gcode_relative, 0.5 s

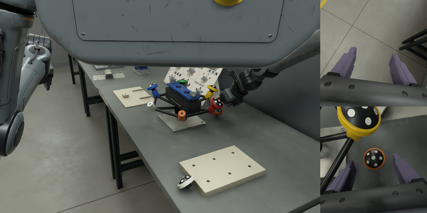R 633 -191 69, 51 38 -78, 59 -81 0, 78. L 436 528 205, 36 44 -82, 77 -64 -1, 70. Base. Camera -373 -9 531, 90 8 -43, 9 -100 0

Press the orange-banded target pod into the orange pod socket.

T1 G91 G1 X17.4 Y13.5 Z-28.0
